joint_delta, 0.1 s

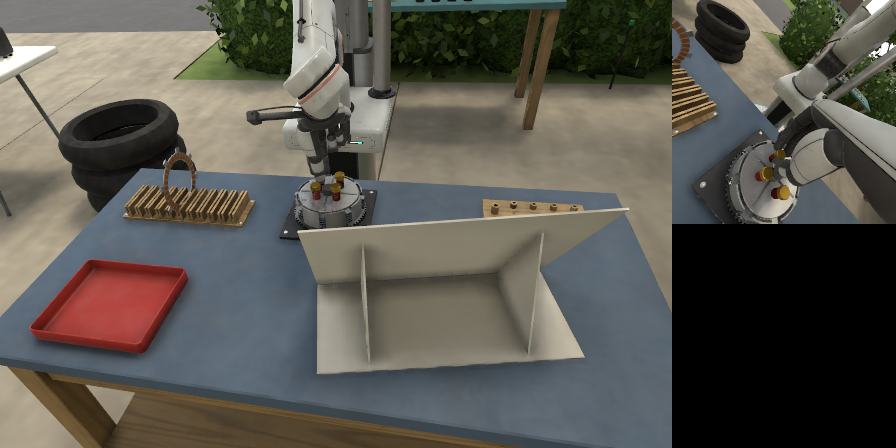R joints -13 29 87 -46 128 130, 508 87 105, -3 4 -100, -96 -27 2, 11, tips 22 50 176, 33 83 178, 9 82 177, -14 57 86, -30 58 77. Torso joints 475. Base. Camera 1304 316 636, -75 -19 -64, -19 98 -7

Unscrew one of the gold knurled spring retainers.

R435472544399448357489t500511497i499493498m500496498r500501496l500501497 B500500500
